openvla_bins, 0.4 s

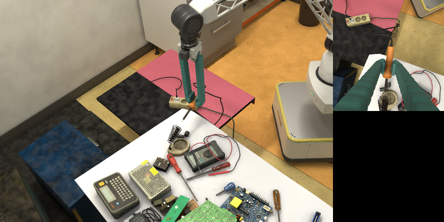R 127 -56 1597, 13 65 74, 82 35 -45, 20. Camera 1275, -10 -68 -73

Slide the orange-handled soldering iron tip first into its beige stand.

125 130 127 129 124 122 0
